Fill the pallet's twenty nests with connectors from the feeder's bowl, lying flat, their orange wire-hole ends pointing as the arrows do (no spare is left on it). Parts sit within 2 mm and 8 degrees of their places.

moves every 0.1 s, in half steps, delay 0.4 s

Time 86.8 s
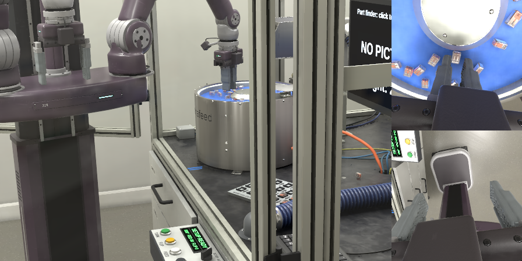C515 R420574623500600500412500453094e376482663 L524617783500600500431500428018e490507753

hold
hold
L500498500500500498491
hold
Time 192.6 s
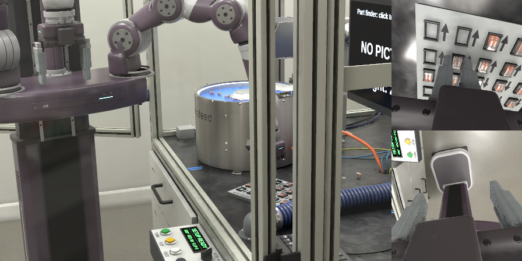C515 R420574622500600500412500453094e376483664 L545667689500600500568500426020e520545697

L498486501
L498474501
L498458501
L500444502
L499430506
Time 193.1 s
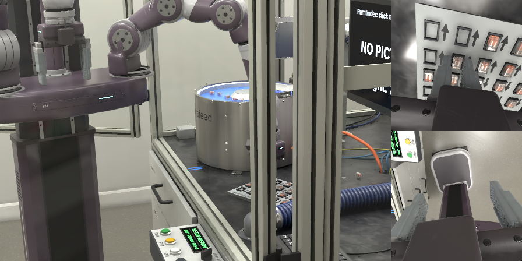C515 R421574622500600500412500453094e376484664 L545666689500600500568500426018e520544697

L496418509500502502504
L495408513500504502500
L493402519502506500500
L490402524502506500500
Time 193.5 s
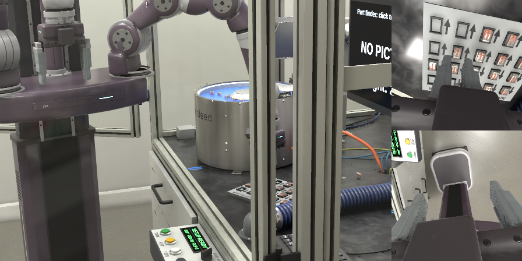C515 R420574622500600500412500453094e376483664 L545655690501600500568499426018e517534698

L487404528501508502500
L487410536500508502500
L484416548500508502500
L479424561501508502500
